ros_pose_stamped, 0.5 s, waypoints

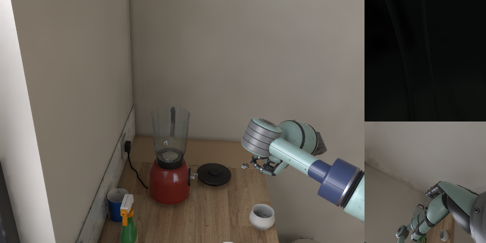R 421 -81 1398, -30 95 8, 95 31 -8, 96, tips 15 -12 123, 21 106 124, 4 106 125, -13 107 122. L 494 463 1108, 42 90 -7, 32 -7 95, 0, tips 15 -41 124, 23 -53 125, 6 -53 125, -10 -43 56. Camera -649 676 1876, 88 4 -48, 7 -100 3
right_pose: {position: {x: 0.4214, y: -0.0810, z: 1.3984}, orientation: {x: -0.422, y: -0.529, z: -0.409, w: 0.613}}
right_gripper: {position: 0.0960}
right_thumb: {thumb_x: 0.0150, thumb_y: -0.0119, thumb_z: 0.1231}
right_index: {index_x: 0.0211, index_y: 0.1056, index_z: 0.1242}
right_middle: {middle_x: 0.0040, middle_y: 0.1062, middle_z: 0.1253}
right_ring: {ring_x: -0.0125, ring_y: 0.1067, ring_z: 0.1216}
left_pose: {position: {x: 0.4941, y: 0.4633, z: 1.1085}, orientation: {x: 0.272, y: 0.679, z: 0.680, w: 0.039}}
left_gripper: {position: 0.0000}
left_thumb: {thumb_x: 0.0149, thumb_y: -0.0410, thumb_z: 0.1236}
left_index: {index_x: 0.0232, index_y: -0.0532, index_z: 0.1248}
left_middle: {middle_x: 0.0056, middle_y: -0.0527, middle_z: 0.1247}
left_ring: {ring_x: -0.0099, ring_y: -0.0429, ring_z: 0.0558}

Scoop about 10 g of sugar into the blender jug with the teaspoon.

right_pose: {position: {x: 0.4213, y: -0.0806, z: 1.3979}, orientation: {x: -0.422, y: -0.529, z: -0.409, w: 0.612}}
right_thumb: {thumb_x: 0.0149, thumb_y: -0.0119, thumb_z: 0.1231}
left_pose: {position: {x: 0.5212, y: 0.5244, z: 1.2031}, orientation: {x: 0.320, y: 0.654, z: 0.680, w: 0.087}}
left_thumb: {thumb_x: 0.0153, thumb_y: -0.0550, thumb_z: 0.1188}
left_index: {index_x: 0.0215, index_y: -0.0452, index_z: 0.1216}
left_middle: {middle_x: 0.0055, middle_y: -0.0459, middle_z: 0.1212}
left_ring: {ring_x: -0.0099, ring_y: -0.0425, ring_z: 0.0560}
